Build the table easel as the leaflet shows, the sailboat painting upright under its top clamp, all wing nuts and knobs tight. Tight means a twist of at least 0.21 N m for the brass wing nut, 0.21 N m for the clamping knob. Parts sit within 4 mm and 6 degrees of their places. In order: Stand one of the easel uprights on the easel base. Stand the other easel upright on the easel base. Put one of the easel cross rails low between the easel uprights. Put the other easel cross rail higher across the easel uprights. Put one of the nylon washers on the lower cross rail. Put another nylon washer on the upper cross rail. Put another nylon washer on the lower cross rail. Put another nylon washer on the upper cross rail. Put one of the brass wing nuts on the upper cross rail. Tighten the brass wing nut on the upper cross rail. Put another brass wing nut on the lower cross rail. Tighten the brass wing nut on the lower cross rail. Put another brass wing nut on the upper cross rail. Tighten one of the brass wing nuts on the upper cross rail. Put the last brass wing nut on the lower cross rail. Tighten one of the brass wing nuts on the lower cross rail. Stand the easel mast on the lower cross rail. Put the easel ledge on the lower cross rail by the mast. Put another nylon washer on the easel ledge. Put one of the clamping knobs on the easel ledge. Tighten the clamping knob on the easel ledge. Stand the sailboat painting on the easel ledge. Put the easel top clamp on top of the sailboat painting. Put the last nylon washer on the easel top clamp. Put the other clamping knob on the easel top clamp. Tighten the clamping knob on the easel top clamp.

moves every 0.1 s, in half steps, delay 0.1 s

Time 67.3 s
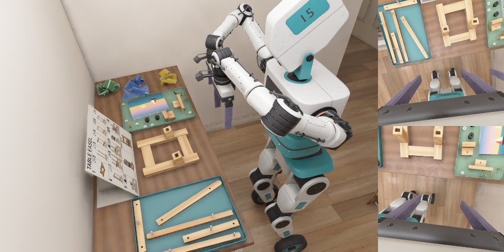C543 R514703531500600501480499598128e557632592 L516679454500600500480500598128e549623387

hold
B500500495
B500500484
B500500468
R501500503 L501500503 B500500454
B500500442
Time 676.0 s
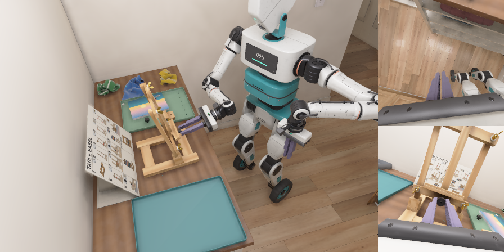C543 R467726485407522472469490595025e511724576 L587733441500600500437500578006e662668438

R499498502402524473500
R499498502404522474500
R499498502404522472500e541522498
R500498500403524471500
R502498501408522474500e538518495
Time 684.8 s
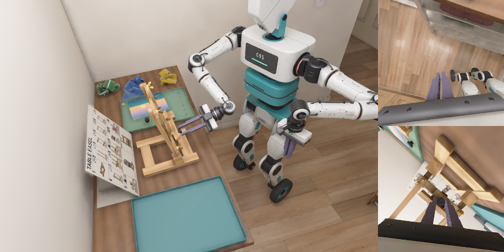C543 R467725484407523471536546419026e493680562 L587733441500600500437500578006e662668438

R501498498404522474500
R501500498404522474500
R501500498404522474500e507546517
R501500498404522474500
R501500498404522474500
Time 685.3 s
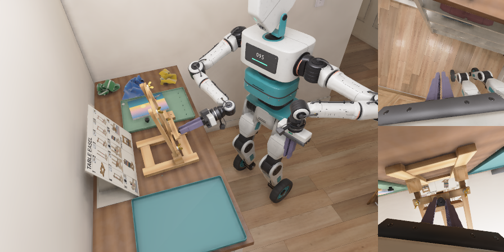C543 R466725485407522471517455412026e493694568 L587733442500600500437500578006e662668438

R501500498404522474500
R501500498404522474500
R501498498404522474500e520544514
R501498498412520475500
R501498498445512485500
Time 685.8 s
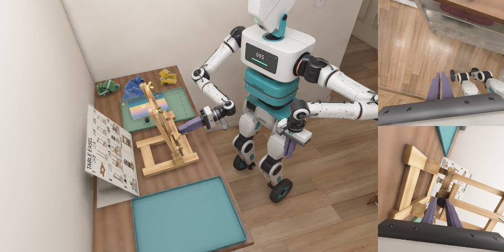C543 R466726485407522472483403483026e498708572 L587733441500600500437500578006e662668438

hold
R501498498497500501500
hold
hold
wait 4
R501498498464508491500
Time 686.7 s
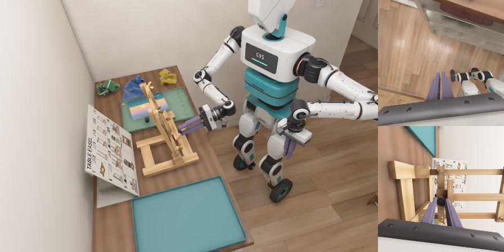C543 R466726485407522472475403508026e500711573 L587733441500600500437500578006e662668438

R501498498427516481500
R501498498415520477500e523534507
R501498498413520476500
R501498498413520476500
R500498500413520476500
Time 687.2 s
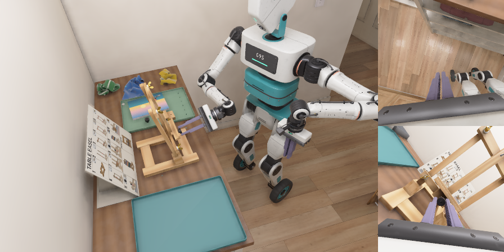C543 R467726485406522472465437569026e505718574 L587733441500600500437500578006e662669438

R500498500413520476500e530528506
R500496500419518479500
R500496500448512487500
R500496500482504495500
R500498500
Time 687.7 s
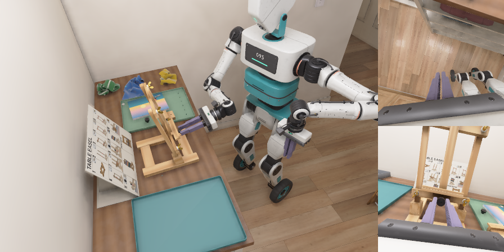C543 R467726485406522473471497596026e514726576 L587733441500600500437500578006e662668438

hold
hold
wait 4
R500498500461510489500
R500498500423518479500e530520499
R500498500409522476500
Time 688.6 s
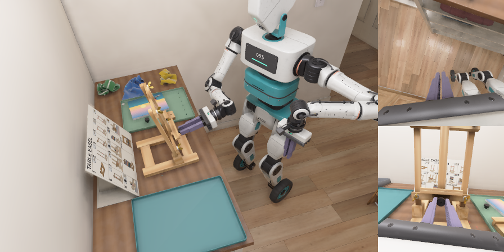C543 R467726485407523473476517596025e515727576 L587733441500600500437500578006e662668438

R502500501407522475500
R502500501408520474500e538522499
R500500500408520474500
R502500501408522474500
R502500501413520476500e536514496
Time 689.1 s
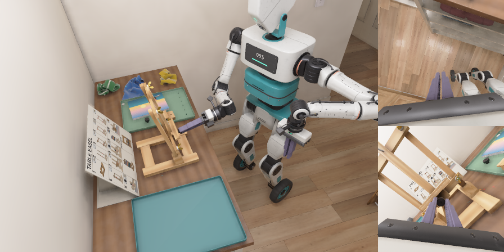C543 R467726484407523472507587549025e526733576 L587733442500600500437500578006e662668438

R502500501446512486500
R502498501482504495500
hold
R502498501500500500500
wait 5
R502498501500500500517
hold
hold
hold
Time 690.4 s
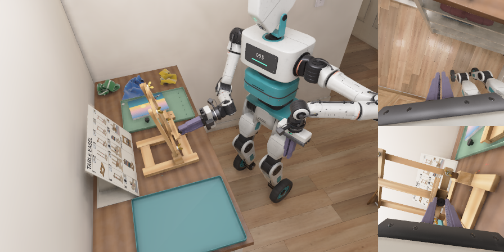C543 R467726484407523472519597518025e531735575 L587733441500600500437500578006e662668438

hold
hold
R500504500504500502500
R500502500537492512500
R500500500574482522500
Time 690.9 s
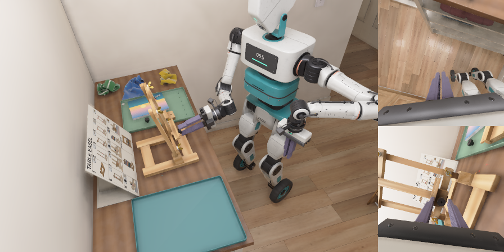C543 R467726484407523472518597519042e531735575 L587733441500600500437500578006e662668438

R498500499593478525500e456482502
R498500499595478525500
R498500499596478528500e456476502
R500500500596478528500
R500500500596478526500e458472499
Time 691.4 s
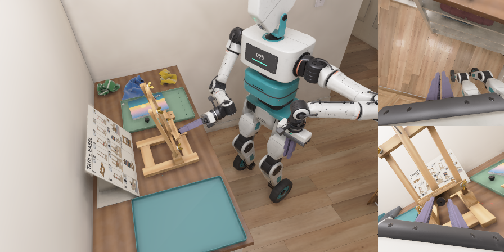C543 R467726484407522472487553584042e521731576 L587733441500600500437500578006e662668438

R500500500596478526500
R497500501595478525500
R500500500595478525500e460466495
R500498500596478528500
R500500500596478528500
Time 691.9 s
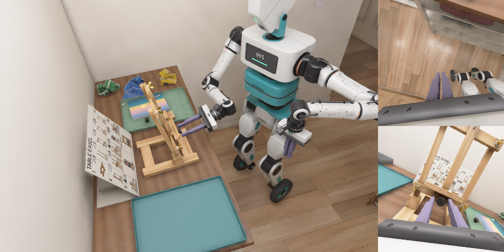C543 R467726485406522472466463586042e510723576 L587733442500600500437500578006e662668438

R500502500595478525500e466460492
R501502498595478525500
R500500500596478526500
R500500500596478526500
R498498499596478528500e473452486
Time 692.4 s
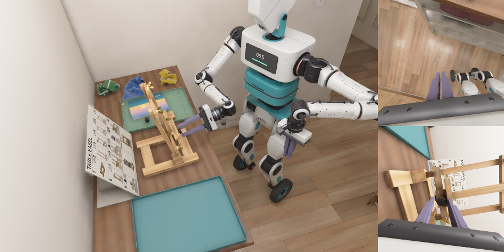C543 R467726485407521471474405515042e501712573 L587733441500600500437500578006e662668438

R500500500594478527500
R500500500595478525500
R501500498596478526500
R501500498596478526500e483446480
R500500500595478525500
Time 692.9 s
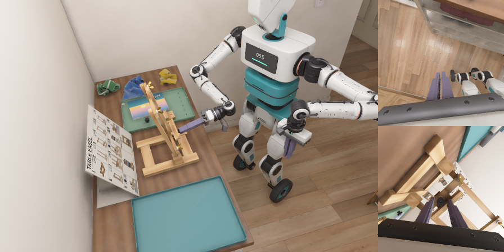C543 R466725485407521471505428431042e495700570 L587733442500600500437500578006e662668438

R500498500594478527500
R500500500594478527500
R500500500596478526500
R500500500596478526500e500442478
R501500498595478525500
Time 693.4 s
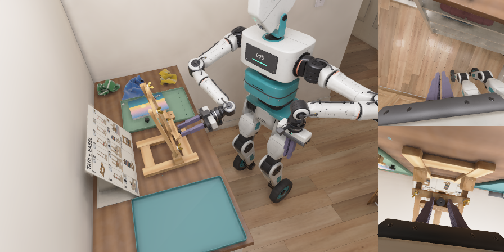C543 R466725485407522471533513406042e493686564 L587733441500600500437500578006e662669438

R501500498595478525500
R500500500596478526500
R498500499596478526500
R500500500595478525500
R499500502590480525500
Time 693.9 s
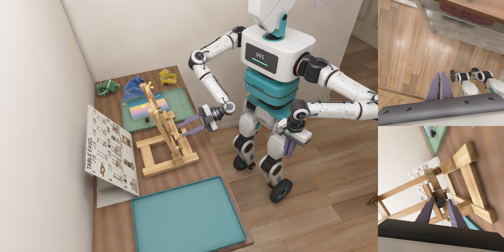C543 R466726484407522471532587463042e495671557 L587733441500600500437500578006e662668438

R500500500559486516500
R500500500522496505500
hold
R500500500500500500497
hold
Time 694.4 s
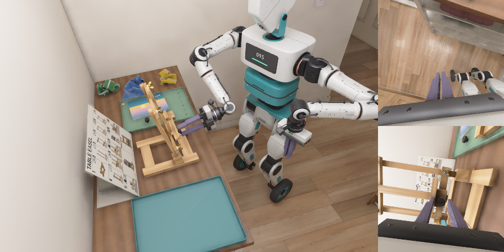C543 R466726484407523472521597508042e498665554 L587733441500600500437500578006e662668438

hold
hold
R500500500498500499497
hold
R500500500500500500497
hold
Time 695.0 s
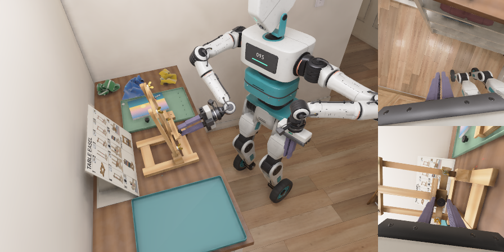C543 R466726484407523472522597507036e497665554 L587733441500600500437500578006e662668438

R500500500500500500497
hold
R500500500500500500497
hold
R500500500500500500497
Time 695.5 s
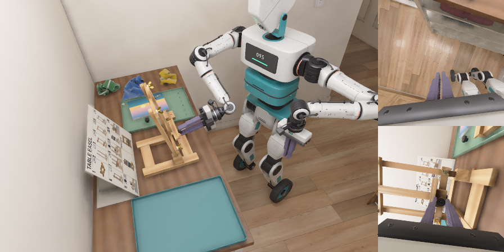C543 R466726484407523472522597507027e497665554 L587733441500600500437500578006e662668438

hold
hold
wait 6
R501498498459510488500
R501498498418520476500
R501498498404522474500
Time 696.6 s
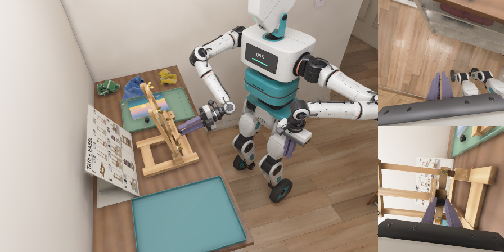C543 R466726484407523472525597495026e497667555 L587733441500600500437500578006e662668438

R501498498410520475500
R500498500443512485500
R500498500479504496500
hold
R500498500500500500500
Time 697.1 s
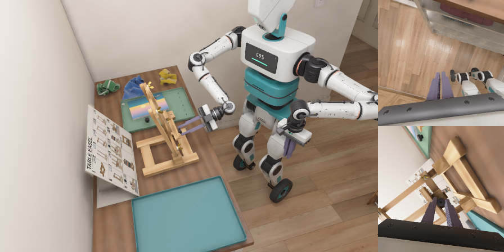C543 R466726484407523471536569438026e493676560 L587733441500600500437500578006e662668438

hold
hold
hold
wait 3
R501498498458510490500
R503498499417520478500
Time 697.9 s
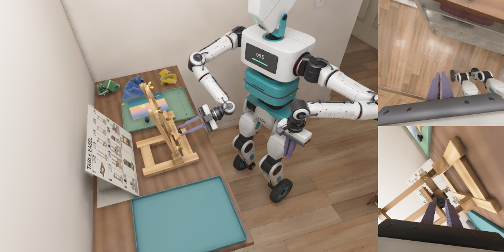C543 R466726484407523471537566435026e493676560 L587733441500600500437500578006e662668438

R502498501404522474500e496546521
R502498501410520475500
R502498501443514485500
hold
hold
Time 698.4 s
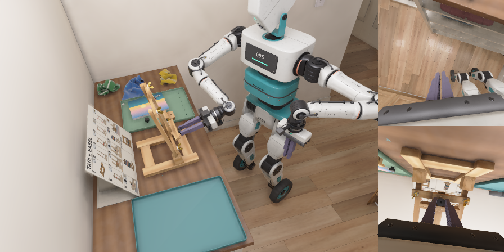C543 R466725485407522471530500405026e493687565 L587733441500600500437500578006e662668438

hold
hold
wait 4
R502500501459508488500
R502500501418518476500
R502498501402522473500
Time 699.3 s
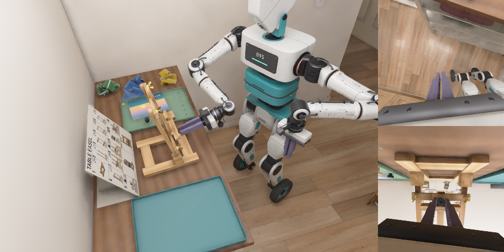C543 R466725485407522470525479406026e493689566 L587733441500600500437500578006e662668438

R502498501410522475500
R502498501443514485500
hold
hold
hold
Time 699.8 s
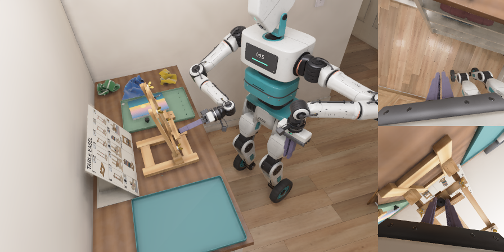C543 R466726485407522471507431428026e495699570 L587733441500600500437500578006e662668438

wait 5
R502498501459510488500e504516504
R502498501418520476500
R502498501404524474500
R502498501410522475500
R502498501443514485500
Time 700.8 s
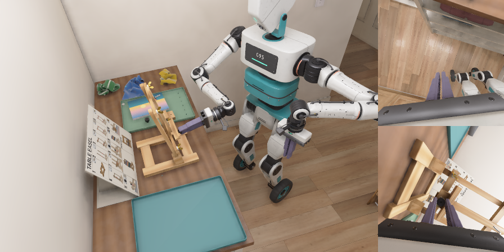C543 R466726485407522471488406468026e497706571 L587733441500600500437500578006e662668438

hold
R502498501496500500500
Re496494500
hold
R502498501502500501500
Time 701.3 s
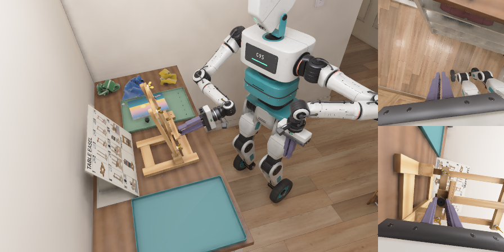C543 R466726485407521471480402494026e499709573 L587733441500600500437500578006e662668438

hold
hold
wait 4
R502498501459510488500
R502498501418520476500
R502498501404524474500
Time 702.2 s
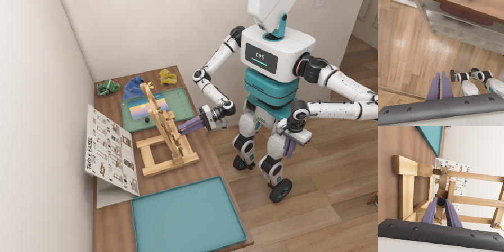C543 R466726485407522471476403505026e500711573 L587733441500600500437500578006e662668438

R502498501409522476500e528536507
R502498501441514484500
hold
hold
hold
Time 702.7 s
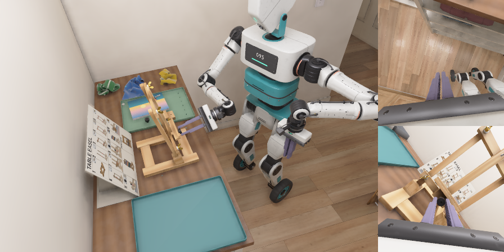C543 R466726485406522472465431563026e506718575 L587733441500600500437500578006e662668438

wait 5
R502498501458510490500
R500498500417518478500
R502498501402522473500e535534506
R502498501410522475500
R502498501443514485500
